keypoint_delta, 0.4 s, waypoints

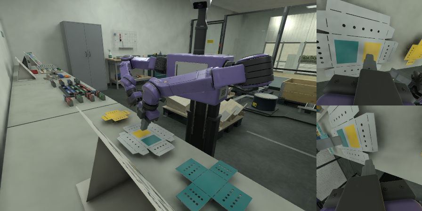R -85 356 789, 41 77 -49, -50 64 59, 0. L -61 353 647, -22 94 26, -61 -35 72, 0. Base. Camera 426, 1 35 94, 100 -2 0

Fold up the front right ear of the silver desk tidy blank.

R511542491501500499501500499 L497528506494497504494499504 B500500500
